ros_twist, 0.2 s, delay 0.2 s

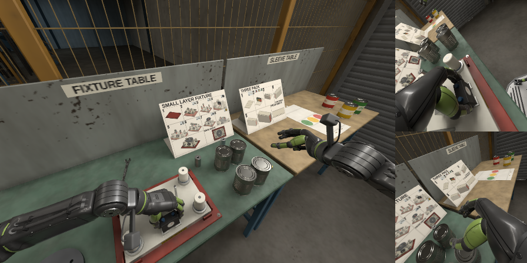R 519 -305 240, 56 60 -57, 74 -68 1, 60, tips 15 9 124, 24 85 125, 6 84 125, -10 40 66, -21 39 60. L 315 95 67, -5 -3 -100, -52 85 0, 53, tips 16 -13 124, 23 -82 125, 6 -82 125, -10 -43 56, -22 -42 51. Base. Camera 109 -1 584, 80 0 -59, 0 -100 0

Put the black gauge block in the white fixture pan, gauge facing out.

right_twist: {linear: {x: 0.000, y: 0.000, z: 0.000}, angular: {x: 0.00, y: 0.00, z: 0.00}}
right_gripper: {position: 0.061}
right_thumb: {thumb_x: 0.000, thumb_y: 0.000, thumb_z: 0.000}
right_index: {index_x: 0.000, index_y: 0.000, index_z: 0.000}
right_middle: {middle_x: 0.000, middle_y: 0.000, middle_z: 0.000}
right_ring: {ring_x: 0.000, ring_y: 0.000, ring_z: 0.000}
right_little: {little_x: 0.000, little_y: 0.000, little_z: 0.000}
left_twist: {linear: {x: -0.003, y: -0.003, z: -0.009}, angular: {x: 0.05, y: -0.10, z: 0.01}}
left_gripper: {position: 0.039}
left_thumb: {thumb_x: 0.000, thumb_y: 0.000, thumb_z: 0.000}
left_index: {index_x: 0.000, index_y: 0.000, index_z: 0.000}
left_middle: {middle_x: 0.000, middle_y: 0.000, middle_z: 0.000}
left_ring: {ring_x: 0.000, ring_y: 0.000, ring_z: 0.000}
left_little: {little_x: 0.000, little_y: 0.000, little_z: 0.000}
cmd_vel: {linear: {x: 0.000, y: 0.000}, angular: {z: 0.00}}
